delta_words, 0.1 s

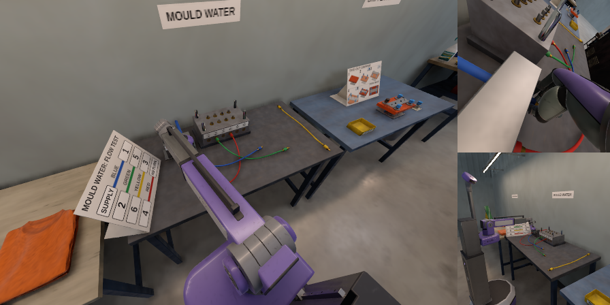R -248 740 695, -15 99 3, 93 13 34, 10, tips 11 36 121, 24 62 123, 3 61 122, -8 29 63, -17 29 71. Base. Camera 808, 0 74 67, 100 0 0

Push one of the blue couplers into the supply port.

R left 4 down 1 away 5 tipaway 1 ccw 1 close 10t509525488i497485496m502487494r500500500l501500500 B500500500
